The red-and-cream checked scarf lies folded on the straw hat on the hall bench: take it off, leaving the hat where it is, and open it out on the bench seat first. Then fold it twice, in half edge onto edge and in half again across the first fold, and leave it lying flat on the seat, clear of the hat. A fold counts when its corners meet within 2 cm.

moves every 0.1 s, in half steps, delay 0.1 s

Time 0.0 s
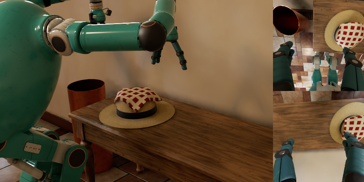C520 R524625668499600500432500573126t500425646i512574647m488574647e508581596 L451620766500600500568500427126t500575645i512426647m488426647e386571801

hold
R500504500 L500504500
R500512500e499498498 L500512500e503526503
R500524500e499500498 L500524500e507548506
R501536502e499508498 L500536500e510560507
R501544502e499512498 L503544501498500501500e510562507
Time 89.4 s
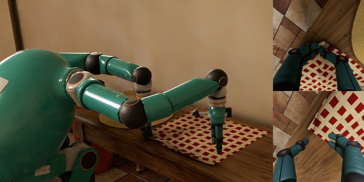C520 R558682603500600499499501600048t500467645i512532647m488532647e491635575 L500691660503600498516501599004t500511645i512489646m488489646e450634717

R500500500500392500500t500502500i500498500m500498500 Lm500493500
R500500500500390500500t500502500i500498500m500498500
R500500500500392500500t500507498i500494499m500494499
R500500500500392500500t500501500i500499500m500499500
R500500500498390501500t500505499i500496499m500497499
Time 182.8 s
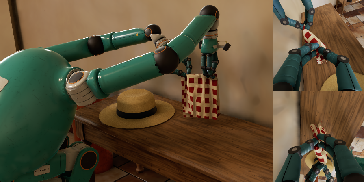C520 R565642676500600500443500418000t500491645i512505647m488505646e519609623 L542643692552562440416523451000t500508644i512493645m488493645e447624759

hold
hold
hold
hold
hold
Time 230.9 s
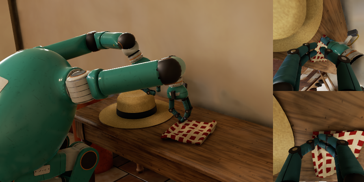C520 R535692688511599494587487453000t500494644i512508646m488506645e520617620 L510661699544589488590456499006t500512646i512489647m488489647e444621767

hold
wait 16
R504502498
R505502498t500501499i500498499m500499499
R505502498t500494501i500504500m500505501
R505500498t500491502i500507501m500508502
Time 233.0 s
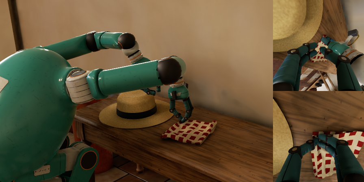C520 R536692688511599494587488453000t500494644i512507646m488506645e520617620 L510661699544589488590456500006t500512646i512489647m488489647e444621767

R505500498t500490502i500507501m500508502
R504498498m500505501
R503490497
R503478497t500497501
R504462498t500499500
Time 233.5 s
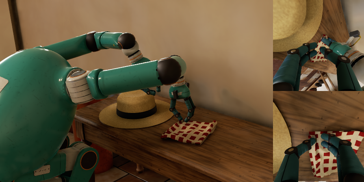C520 R537691687511599494587488453014t500484645i512514646m488514647e520617619 L510661699544589488590456500006t500512646i512489647m488489647e444621767

R505452498t500501500
R505466498
hold
hold
hold
R532502479503500507500
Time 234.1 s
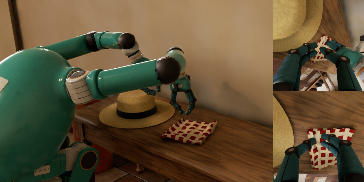C520 R538683687511599494587488453013t500484645i512515646m488514647e519616618 L510661699544589488590456499006t500512646i512489647m488489647e444621767

R566504456508498514500
R580504445509498516500
R578504448508498514500
R564514461504500509500
R545522473502500504500
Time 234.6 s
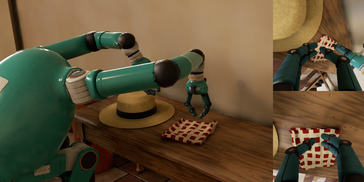C520 R553684677500600500588500453013t500484645i512515646m488514647e518617612 L510661699544589488590456500006t500512646i512489647m488489647e444621767

R523516488
R508506494
hold
hold
hold
R500504500
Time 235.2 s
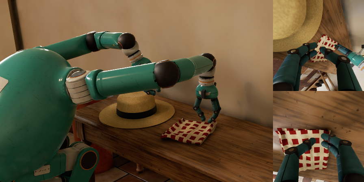C520 R559687673498600501588502453013t500484645i512515646m488514647e518617612 L510661699544589488590456499006t500512646i512489647m488489647e444621767

R502508499
R504510498
R504510498
R502510499
R502508499
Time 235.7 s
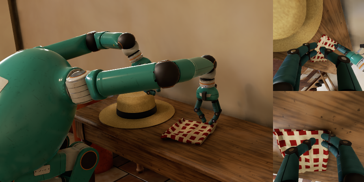C520 R560690673498600501588502453013t500484645i512515646m488514647e518618613 L510661699544589488590456499006t500512646i512489647m488489647e444621767

R500506500
R500506500
R500506500
R502506499
R500506500
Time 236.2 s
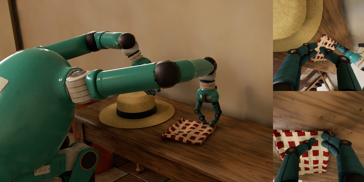C520 R560691673498600501588502453013t500484645i512515646m488514647e518618613 L510661699544589488590456500006t500512646i512489647m488489647e444621767

R500506500
R500506500
R502506499
R500506500
R500506500
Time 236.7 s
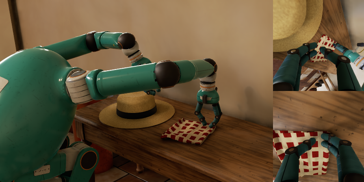C520 R560693673498600501588502453013t500484645i512514646m488514647e518618613 L510661699544589488590456500006t500512646i512489647m488489647e444621767

R500506500
R500500500
Ri500501501
Rm500501500
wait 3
R500492500
R500480500
R500466500
